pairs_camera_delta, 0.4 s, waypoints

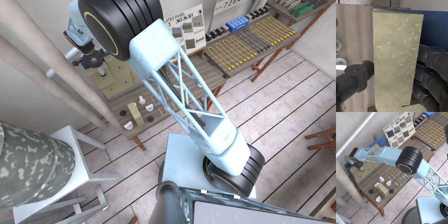R -416 -265 862, -14 21 97, -52 -85 11, 46, tips 0 -36 175, 30 33 178, 0 33 178, -30 34 178. Base. Camera 1015, 0 -42 -91

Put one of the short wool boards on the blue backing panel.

position x=+0 y=+0 z=+0 rotation rx=+0.0 ry=-0.1 rz=+0.0 grip=+11 thumb thumb_x=+0 thumb_y=-6 thumb_z=+0 index index_x=+0 index_y=+5 index_z=+0 middle middle_x=+0 middle_y=+5 middle_z=+0 ring ring_x=+0 ring_y=+6 ring_z=+0 | base forward=+0 left=+0 turn_left=+0.0
